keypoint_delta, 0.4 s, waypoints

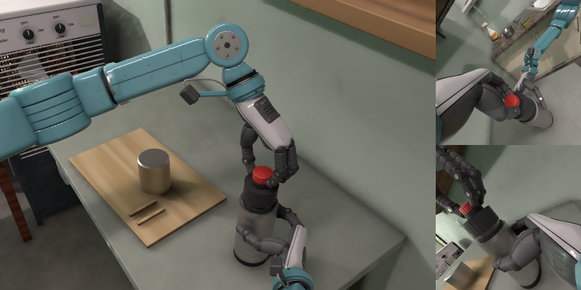R 96 568 507, -64 17 75, 76 -1 65, 64, tips 15 9 124, 21 88 126, 4 88 125. L 94 453 510, 0 100 0, -78 0 63, 27, tips 15 -24 124, 21 -66 125, 4 -66 125. Camera 673, 2 61 79, 100 -4 0

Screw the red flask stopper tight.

R499500501511501509489501490t503538492i499476497m500486498 L501501500495500503503500497t500503500i500498500m500497500
